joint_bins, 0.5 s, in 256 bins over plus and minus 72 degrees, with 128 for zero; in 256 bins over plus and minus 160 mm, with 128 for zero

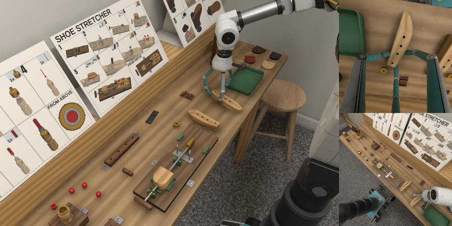R joints 60 73 -84 100 -104 69 146, 421 -374 29, 0 0 -100, 46 89 0, 48, tips 0 -24 200, 28 19 200, -28 19 200. Torso joints 421. Base. Camera 125 551 835, 36 -62 -69, -87 -50 0

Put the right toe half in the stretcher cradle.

135 123 130 146 125 142 101 46 128 137 125 125 121 126 129 120 127 128 128 128 128
